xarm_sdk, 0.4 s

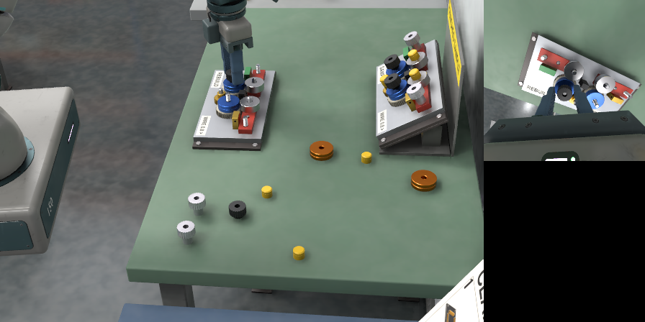R 458 267 59, 1 1 -100, 35 -94 0, 33. Base. Camera 502 -984 790, -3 80 -60, 100 -2 -7
arm.set_servo_cartesian([458.2, 267.5, 59.2, -179.8, -0.5, 20.2])
arm.set_gripper_position(256)
base.move(0.0, 0.0, 0.0)

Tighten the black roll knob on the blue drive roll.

arm.set_servo_cartesian([457.2, 267.3, 59.0, -180.2, -0.4, 77.0])
